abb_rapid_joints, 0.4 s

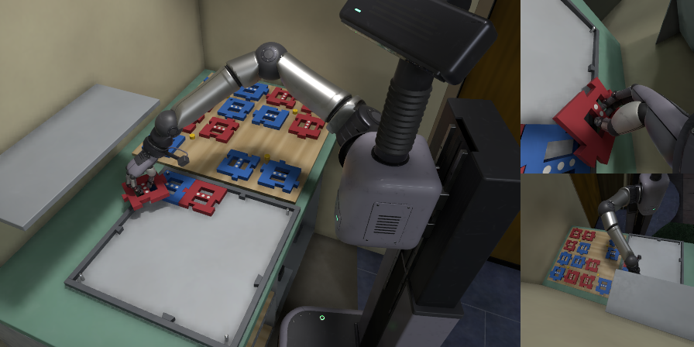R joints 117 35 39 82 -63 -25 -6, 610 -156 877, 6 -9 -99, 81 58 0, 11, tips 12 28 104, 19 51 105, 4 51 104, -9 36 47. Torso joints 714. Base. Camera 236 582 1655, 6 -72 -69, -100 -9 0
MoveAbsJ [116.9,35.0,38.8,82.2,-63.2,-24.9,-6.0], vmax, fine, tool0;
g_MoveTo 10.7;
Set_thumb [12.1,28.1,103.7];
Set_index [19.2,51.2,104.8];
Set_middle [4.3,51.5,104.5];
Set_ring [-9.1,36.2,46.9];
Set_torso [713.6];
Set_base [0.0,0.0,0.0];

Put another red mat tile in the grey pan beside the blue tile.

MoveAbsJ [107.3,38.9,54.4,78.5,-54.3,-35.1,-37.0], vmax, fine, tool0;
g_MoveTo 0.0;
Set_thumb [13.7,46.1,96.8];
Set_index [17.9,42.0,102.0];
Set_middle [4.2,43.0,100.9];
Set_ring [-9.1,36.2,46.8];
